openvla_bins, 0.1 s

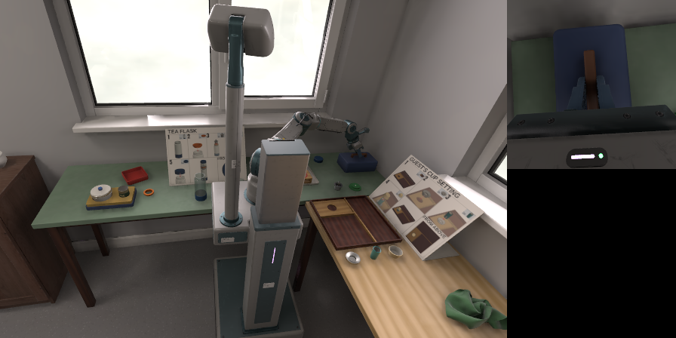R 647 -89 1661, 49 67 56, 18 55 -81, 15. Base. Camera 917, 7 -82 -56

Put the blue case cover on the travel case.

123 114 114 128 124 124 17 128 128 128
